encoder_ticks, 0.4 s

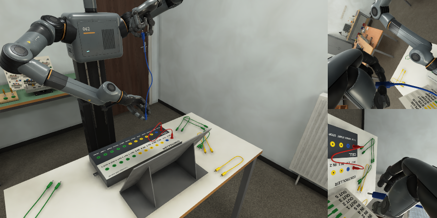R joints 60 55 -99 108 5 -1 -5, 499 29 276, 65 34 -68, -49 87 -3, 31, tips 16 24 124, 26 71 124, 6 71 124, -13 40 67. L joints 113 66 -97 91 -33 57 102, 533 9 655, 33 -10 -94, 27 96 0, 0, tips 17 -33 107, 25 -56 109, 6 -44 68, -13 -41 60. Torso joints 904. Base. Camera 1216 -447 763, -68 57 -46, 63 77 2
2728,2669,926,3277,2107,2035,1995,31,16,24,124,26,71,124,6,71,124,-13,40,67,3331,2801,949,3088,1669,2696,3209,0,17,-33,107,25,-56,109,6,-44,68,-13,-41,60,904,0,0,2048

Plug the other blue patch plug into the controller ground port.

2728,2669,926,3277,2107,2035,1995,17,16,31,124,25,65,124,6,63,124,-13,41,67,3331,2801,949,3088,1669,2696,3210,0,18,-35,106,25,-54,108,6,-44,68,-13,-41,60,904,0,0,2048
